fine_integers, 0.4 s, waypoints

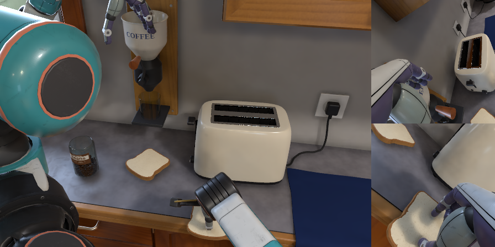R 414 -25 23, 1 1 -100, 69 72 1, 22, tips 15 19 122, 15 77 122, 7 36 87, -9 32 79, -18 32 70. L 372 255 424, 0 0 -100, -100 0 0, 93, tips 15 10 122, 21 -103 119, 4 -105 123, -13 -106 119, -28 -102 98. Camera 45 -431 690, 47 67 -57, 82 -57 1
41425,-2458,2287,11684,29120,132,2194,1517,1950,12196,1464,7670,12249,661,3617,8707,-899,3185,7850,-1809,3203,7046,37163,25453,42439,22222,-22201,0,9310,1497,975,12201,2127,-10341,11905,398,-10493,12290,-1256,-10561,11937,-2838,-10150,9842

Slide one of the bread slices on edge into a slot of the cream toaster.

40284,-3692,3061,11728,28788,1126,2180,1517,1923,12209,1473,7560,12231,658,3615,8713,-908,3180,7794,-1743,3223,7094,37208,25509,42440,22213,-22213,-7,9310,1497,975,12201,2127,-10341,11905,399,-10493,12290,-1256,-10561,11937,-2838,-10150,9842
